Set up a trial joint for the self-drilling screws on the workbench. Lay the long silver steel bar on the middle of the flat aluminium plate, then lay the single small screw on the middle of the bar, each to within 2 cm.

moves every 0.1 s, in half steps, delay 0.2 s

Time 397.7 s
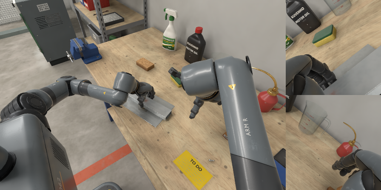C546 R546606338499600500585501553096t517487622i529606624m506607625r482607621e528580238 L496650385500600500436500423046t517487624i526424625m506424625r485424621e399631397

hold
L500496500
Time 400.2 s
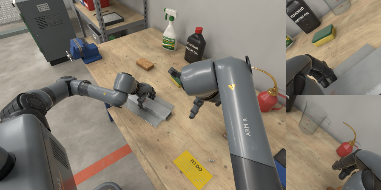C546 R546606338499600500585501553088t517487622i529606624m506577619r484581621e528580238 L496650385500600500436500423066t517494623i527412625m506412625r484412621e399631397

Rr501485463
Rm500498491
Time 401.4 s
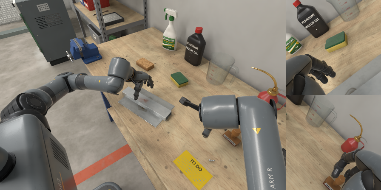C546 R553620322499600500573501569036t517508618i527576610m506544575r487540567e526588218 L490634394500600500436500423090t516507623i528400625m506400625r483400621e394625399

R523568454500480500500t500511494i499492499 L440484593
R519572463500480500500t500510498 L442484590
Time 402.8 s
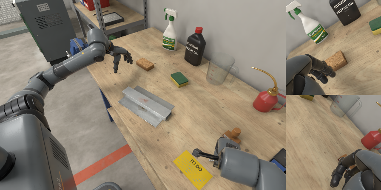C546 R559645311500600500553500585006t517530607i525560608m506544574r487540566e521596205 L465628430500600500436500423090t516507623i528400625m506400625r483400621e371622395

hold
hold
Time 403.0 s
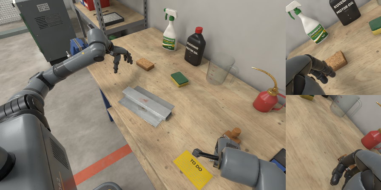C546 R559645311500600500553500585008t517529607i525563609m506544575r487540567e521596205 L465628430500600500436500423090t516507623i528400625m506400625r483400621e371622395

R500520502
R502538502
R502546502
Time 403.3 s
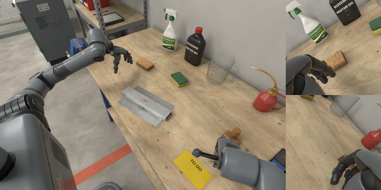C546 R559647311500600500553500585008t517529607i525563609m506544575r487540567e521597206 L465628430500600500436500423090t516507623i528400625m506400625r483400621e371622395

R502540502 L502500500
R500528500
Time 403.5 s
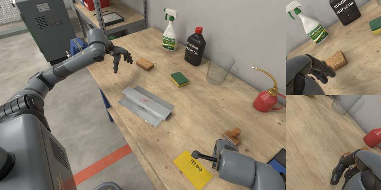C546 R559652312500600500553500585008t517529607i525563609m506544575r487540567e521599206 L465628431500600500436500423090t516507623i528400625m506400625r483400621e371622395

R500516500
R500508500
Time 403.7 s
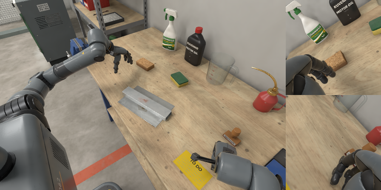C546 R559655312500600500553500585008t517529607i525563609m506544575r487540567e521600206 L465628430500600500436500423090t516507623i528400625m506400625r483400621e371622396

hold
hold
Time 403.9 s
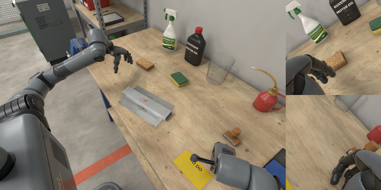C546 R559656312500600500553500585008t517529607i525563609m506544575r487540567e521600206 L465628430500600500436500423090t516507623i528400625m506400625r483400621e371622396

Rt500501500
hold
R500502500
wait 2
R500504500t500500501
Rt500504500i499495500
hold
R500502500
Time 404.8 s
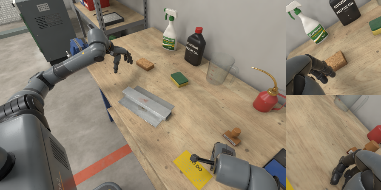C546 R559656312500600500553500585007t517530607i525563609m506544575r487540567e521601206 L465628430500600500436500423090t516507623i528400625m506400625r483400621e371622396

Rt500502500i499495500
hold
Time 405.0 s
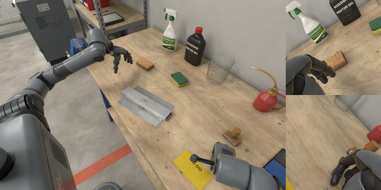C546 R559656312500600500553500585002t517533607i525559609m506544575r487540567e521601206 L465628430500600500436500423090t516507623i528400625m506400625r483400621e371622396

R500502498t500502500i500496500
Rt500503500i500496500
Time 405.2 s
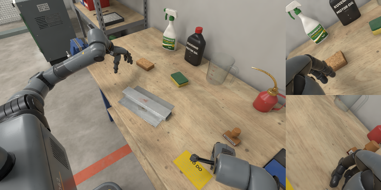C546 R559656312500600500553500585000t517534607i525557608m506544575r487540567e521601206 L465628431500600500436500423090t516507623i528400625m506400625r483400621e371622396

Ri500496501 L500500500
Rt500503501
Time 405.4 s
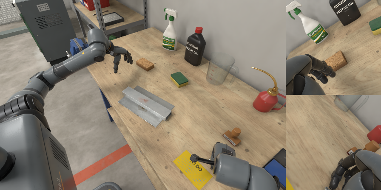C546 R559656312500600500553500585000t517535607i525554608m506544575r487540567e521601206 L465628430500600500436500423090t516507623i528400625m506400625r483400621e371622396

R500504500t500504501
R500504500t500499500i500499500
